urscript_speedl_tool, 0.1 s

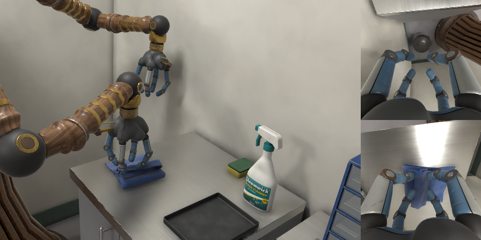R -124 671 1057, 1 100 -1, 20 1 98, 56, tips 0 -38 179, 38 0 179, 0 38 179, -37 0 179. L -85 567 1486, -8 99 -6, -19 -8 -98, 52, tips 0 36 179, 36 0 179, 0 -36 179, -36 0 179. Camera 735, 4 42 90, 100 -8 0

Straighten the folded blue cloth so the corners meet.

speedl(in_tool([0.009, 0.002, 0.050, 0.00, 0.00, 0.00]), a=5) # right
rq_move(182) # right
set_thumb([0.000, 0.000, 0.000]) # right
set_index([0.000, 0.000, 0.000]) # right
set_middle([0.000, 0.000, 0.000]) # right
set_ring([0.000, 0.000, 0.000]) # right
speedl(in_tool([0.000, 0.000, 0.000, 0.00, 0.00, 0.00]), a=5) # left
rq_move(187) # left
set_thumb([0.000, 0.000, 0.000]) # left
set_index([0.000, 0.000, 0.000]) # left
set_middle([0.000, 0.000, 0.000]) # left
set_ring([0.000, 0.000, 0.000]) # left
